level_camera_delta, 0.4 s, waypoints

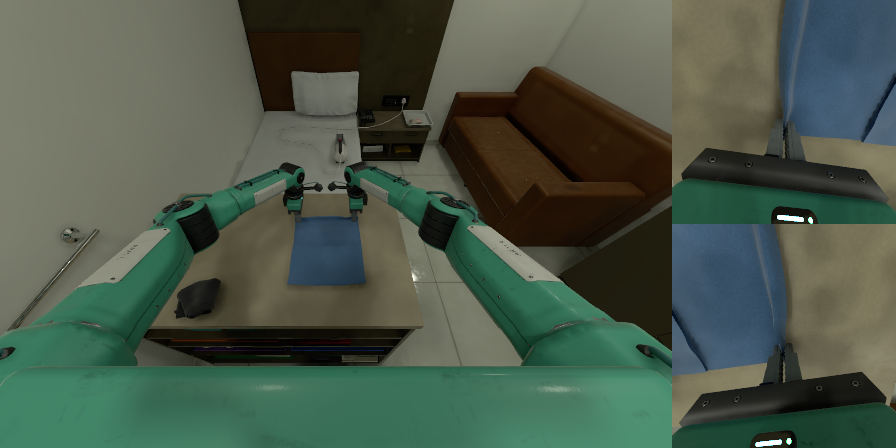R 74 689 609, 0 100 -9, 0 9 100, 5. L -151 689 602, 1 100 -9, 0 -9 -100, 5. Base. Head 0 50. Camera 1504, 0 77 64, 100 0 0

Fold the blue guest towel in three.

R500486496500500500499 L500484498500500500499 B500500500 E500499
